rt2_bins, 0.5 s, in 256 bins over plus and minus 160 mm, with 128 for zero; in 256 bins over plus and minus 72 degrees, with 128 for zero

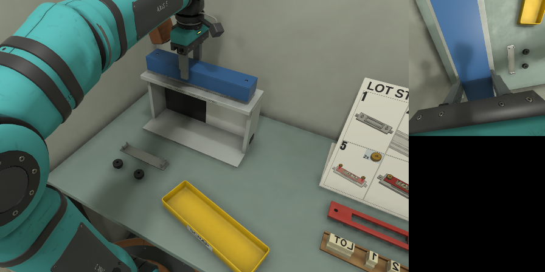R 511 -2 230, 0 -1 -100, -99 15 0, 56. Camera -112 -262 627, 68 24 -69, 34 -94 2

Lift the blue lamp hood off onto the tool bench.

0 128 128 131 128 128 128 149
